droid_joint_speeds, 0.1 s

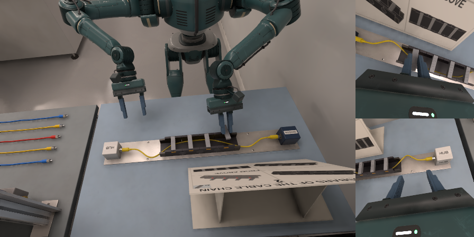R joints 119 60 -124 112 -117 49 61, 562 -275 124, 68 6 -73, 8 -100 -1, 60. L joints 105 11 -116 76 -108 61 81, 644 52 88, 60 7 -80, 12 -99 1, 15. Torso joints 343. Base. Camera 988 -94 673, -58 -3 -82, 5 100 -8

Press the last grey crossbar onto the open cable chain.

[0.00, 0.01, 0.00, 0.00, 0.00, -0.01, -0.01, 0.46, 0.00, -0.07, -0.19, -0.12, 0.12, -0.31, -0.32, 0.99, 0.000, 0.000, 0.000, 0.00]
